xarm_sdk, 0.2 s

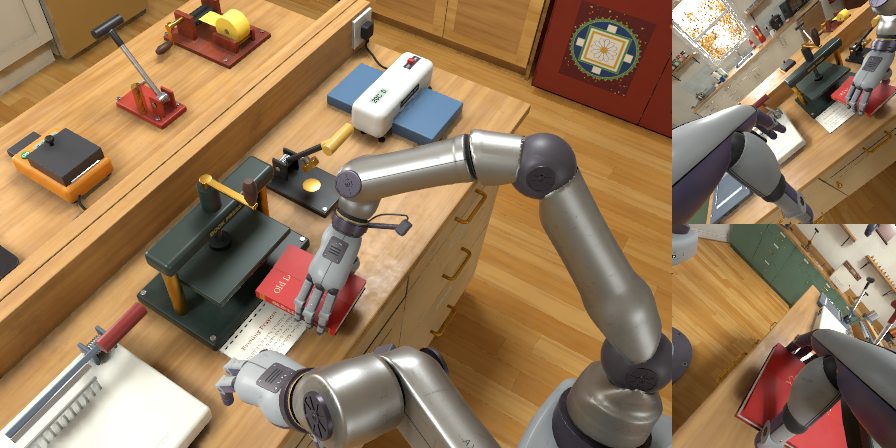R 533 -136 57, 9 -1 -100, 6 100 -1, 106, tips 16 -14 135, 29 120 134, 5 118 137, -18 119 133. L 449 176 290, 0 0 -100, -97 23 0, 106, tips 17 12 136, 28 -115 137, 6 -116 138, -18 -116 134. Camera 238 449 1070, 28 -57 -77, -90 -44 0
right.set_servo_cartesian([533.1, -135.6, 56.7, -179.5, 5.1, 176.5])
right.set_gripper_position(850)
right.move_thumb(16.4, -13.6, 134.6)
right.move_index(29.0, 120.0, 133.7)
right.move_middle(5.5, 118.3, 137.1)
right.move_ring(-17.9, 118.6, 132.7)
left.set_servo_cartesian([448.8, 176.3, 290.1, 180.0, 0.0, -103.4])
left.set_gripper_position(850)
left.move_thumb(16.6, 12.1, 135.8)
left.move_index(28.4, -114.9, 137.3)
left.move_middle(5.5, -115.6, 137.8)
left.move_ring(-17.6, -116.0, 133.8)

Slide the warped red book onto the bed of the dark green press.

right.set_servo_cartesian([542.5, -103.5, 57.7, -180.0, 5.9, 172.9])
right.set_gripper_position(812)
right.move_thumb(12.9, 13.8, 137.9)
right.move_index(29.0, 104.0, 137.8)
right.move_middle(5.5, 102.8, 138.7)
right.move_ring(-16.9, 109.6, 134.7)
left.set_servo_cartesian([448.7, 176.3, 290.0, 180.0, 0.0, -103.4])
